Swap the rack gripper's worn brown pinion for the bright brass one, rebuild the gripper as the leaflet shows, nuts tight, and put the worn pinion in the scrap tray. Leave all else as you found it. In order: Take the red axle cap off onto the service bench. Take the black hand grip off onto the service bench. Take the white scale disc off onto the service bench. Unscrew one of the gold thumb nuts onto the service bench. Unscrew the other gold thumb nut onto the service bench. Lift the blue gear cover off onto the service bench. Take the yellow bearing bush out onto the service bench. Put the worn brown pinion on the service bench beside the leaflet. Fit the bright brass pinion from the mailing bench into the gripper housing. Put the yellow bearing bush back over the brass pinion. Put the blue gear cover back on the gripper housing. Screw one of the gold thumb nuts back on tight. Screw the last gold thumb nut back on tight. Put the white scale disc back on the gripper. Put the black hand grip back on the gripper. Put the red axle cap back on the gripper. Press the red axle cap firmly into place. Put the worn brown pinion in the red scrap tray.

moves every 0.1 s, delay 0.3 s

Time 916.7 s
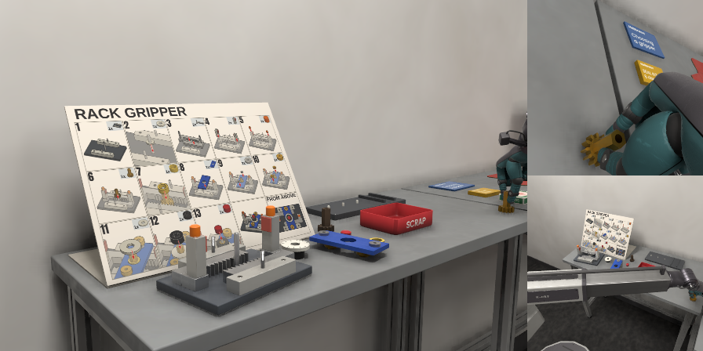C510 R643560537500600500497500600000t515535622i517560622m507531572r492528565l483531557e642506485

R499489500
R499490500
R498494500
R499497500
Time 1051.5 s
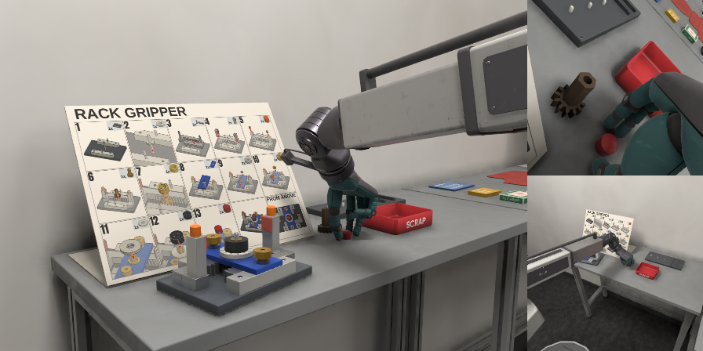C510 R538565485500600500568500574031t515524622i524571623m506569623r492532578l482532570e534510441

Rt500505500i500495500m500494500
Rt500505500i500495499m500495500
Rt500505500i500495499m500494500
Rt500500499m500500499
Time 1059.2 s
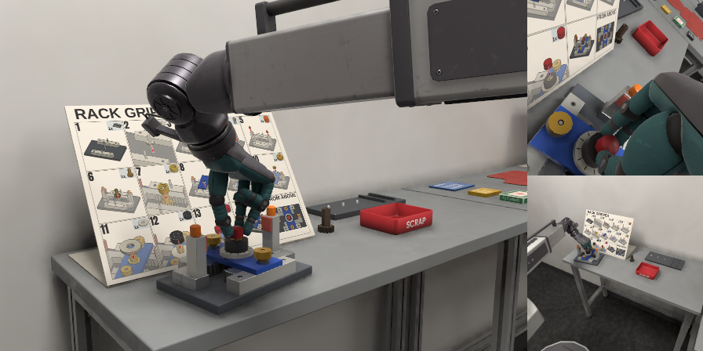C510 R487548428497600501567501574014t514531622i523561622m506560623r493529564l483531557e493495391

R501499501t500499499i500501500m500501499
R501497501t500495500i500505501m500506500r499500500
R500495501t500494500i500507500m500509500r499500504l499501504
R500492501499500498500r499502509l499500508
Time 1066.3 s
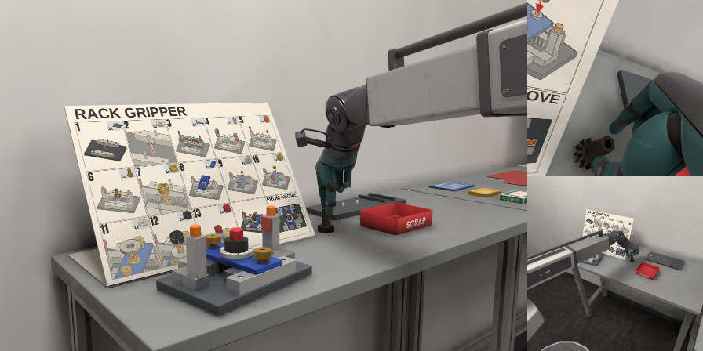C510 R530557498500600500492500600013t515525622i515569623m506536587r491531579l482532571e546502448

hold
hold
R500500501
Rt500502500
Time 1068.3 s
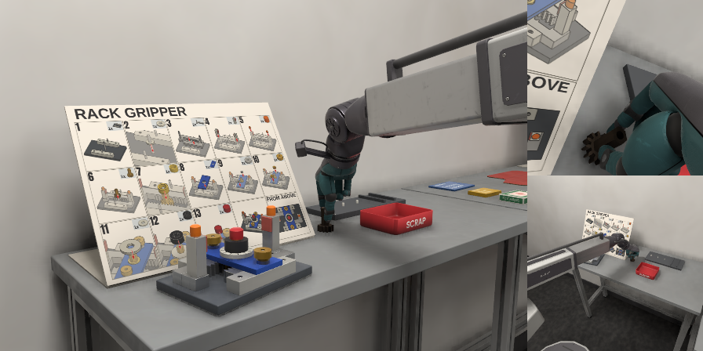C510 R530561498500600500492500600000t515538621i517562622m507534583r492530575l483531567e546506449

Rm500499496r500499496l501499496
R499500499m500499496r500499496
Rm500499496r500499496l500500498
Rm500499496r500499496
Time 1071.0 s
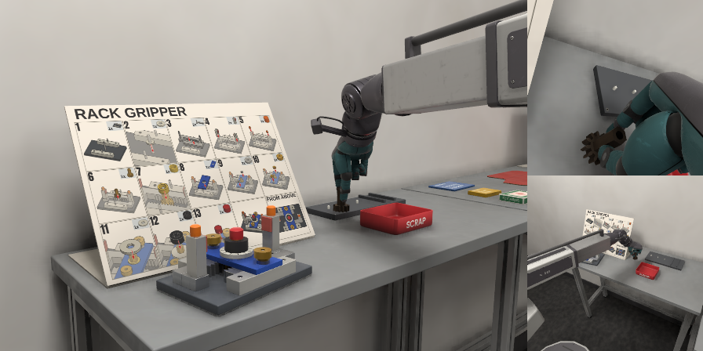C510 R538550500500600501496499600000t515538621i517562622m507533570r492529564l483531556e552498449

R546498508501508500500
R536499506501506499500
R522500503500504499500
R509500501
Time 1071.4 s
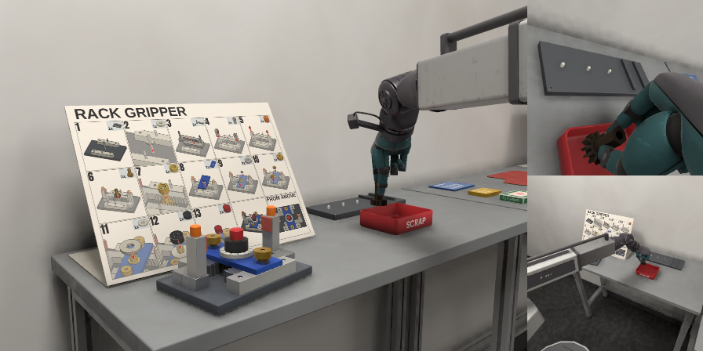C510 R561548505499600503511497599000t515538621i517562622m507533570r492529564l483531556e567496451

hold
hold
Rt506528485m500500499
R499506501
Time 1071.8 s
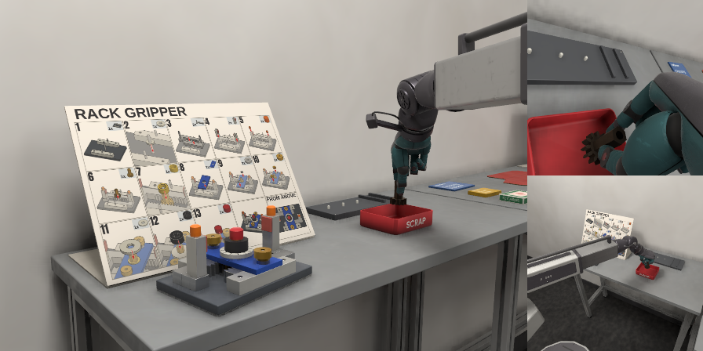C510 R570548506500600503515497599000t515538621i517562622m507533570r492529564l483531556e575496452

R498517502
R497524503
R497523503
R498517502
R499512500
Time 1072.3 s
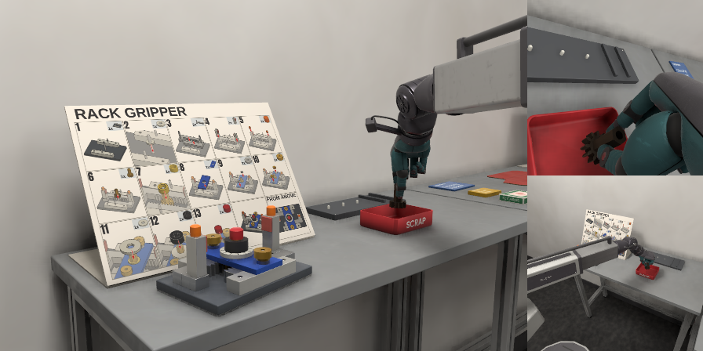C510 R569551506500600503515497599000t516537621i517562622m507533570r492529564l483531556e574499453

R500507499
R500502500501500500500
hold
hold
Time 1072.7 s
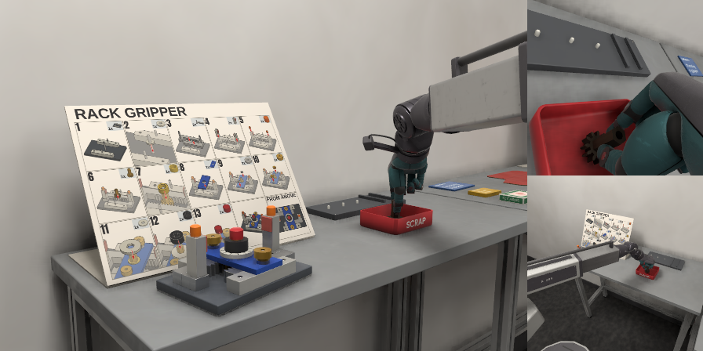C510 R569559507500600503515497599000t517537621i517562622m507533570r492529564l483531556e574506453

Rt503522490i503477492
Rt501508497i501492498r500500499
Rt500499500i500501500r500500501
Rr499500500
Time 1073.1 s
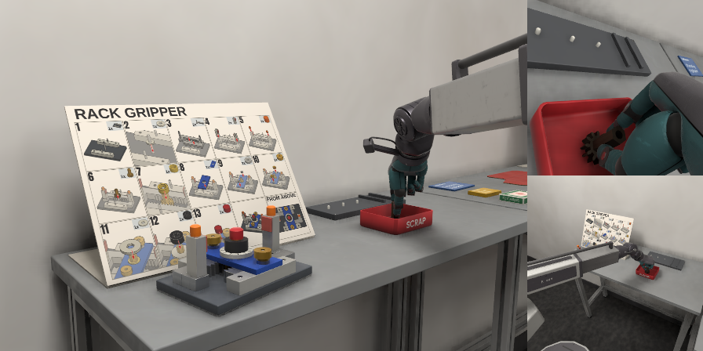C510 R569560507500600504515496599000t517538621i517562622m507533570r492529564l483531556e574506453

Rt500499500r500500499
R499498500i500501500r500500499
R499488500t500497500i500502500
R499477500t500491500i499508500m500500504r500500503l500499504
R500463501499500500500t499485500i499513500m500501505r499501507l499500505
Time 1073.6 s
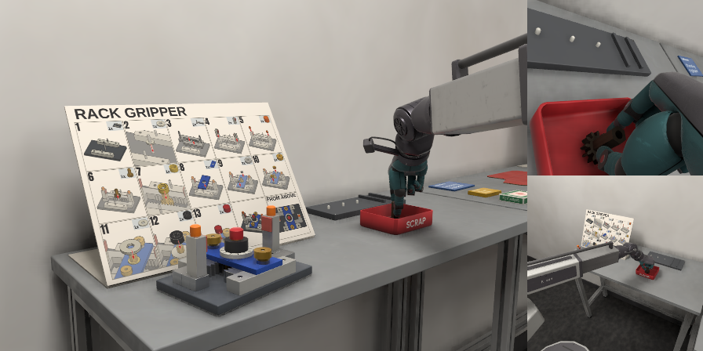C510 R569560507500600504515496599000t517535621i517564622m507533570r492529565l483531556e574506453

R500454502t499484501i499515501m500502511r499501505l499500509
R500448501498500500500t499486501i499514500m500502509r499500503l500500506
R499449500t499487500i499513499m500503508r500501503l500501504
R499457500498500500500t500488500i500512498m500502507r500501503l500501502
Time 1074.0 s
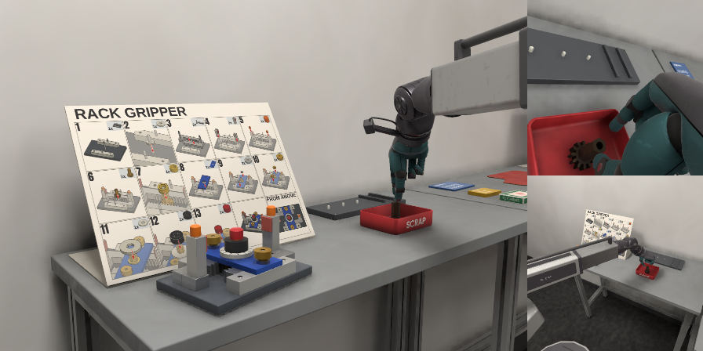C510 R569551507500600503515497599010t516527621i516572623m507533573r492529568l483531559e574498453

R499469500498500500500t500491500i500508499r500501503l500501502
R500483500i500503499r500501503l500501503
Ri500499500r500501503
Rr500501503l500501505
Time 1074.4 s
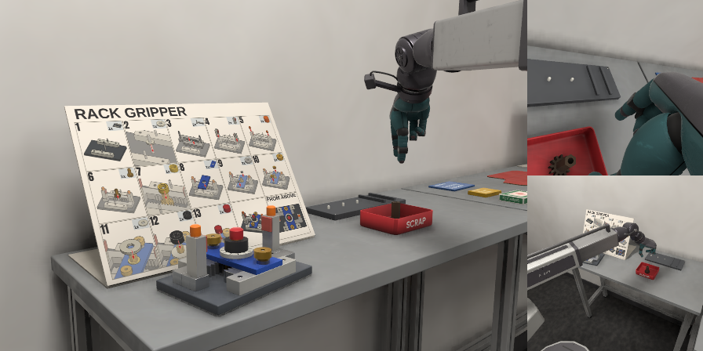C510 R569528507500600501515499599040t515508622i515591622m507536585r492530574l482531565e574480454

Ri500498501
Rl500500502
R499500501l500500501
Ri500499500
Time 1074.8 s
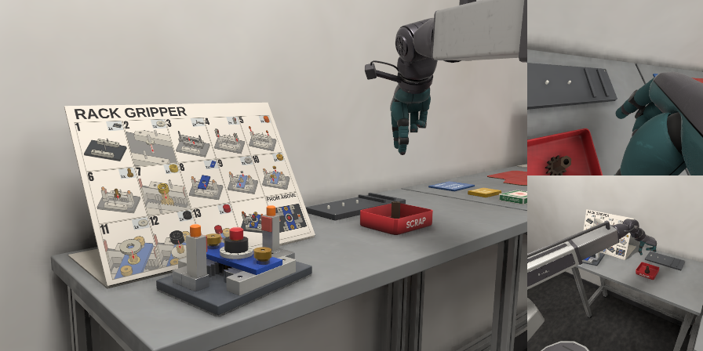C510 R569526507500600500515500599044t515505622i515592622m507536587r492531578l482532569e574476454

R499500501
R499500501
hold
hold
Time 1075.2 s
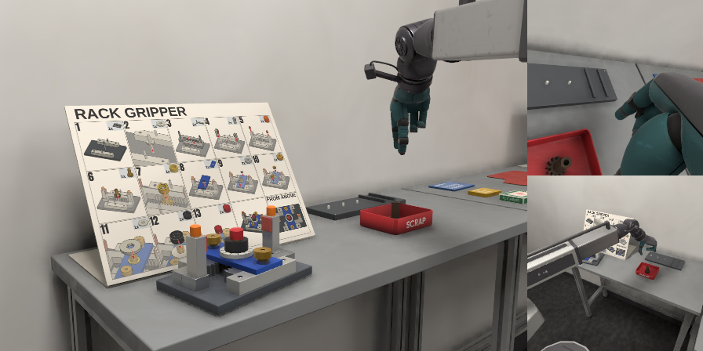C510 R569526507500600500515500599043t515505622i516590622m507536587r492532578l482532570e574476454

hold
hold
hold
hold
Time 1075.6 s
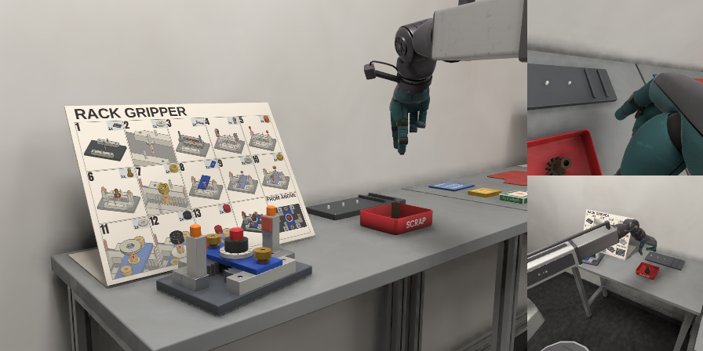C510 R568526507500600500515500599043t515505622i516590622m507536587r492532578l482532570e574476455

hold
hold
hold
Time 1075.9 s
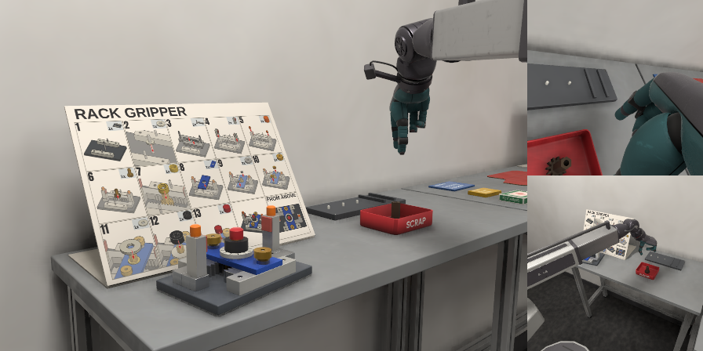C510 R568526507500600500515500599043t515505622i516590622m507536587r492532578l482532570e574476455

hold
hold
hold
hold
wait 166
done
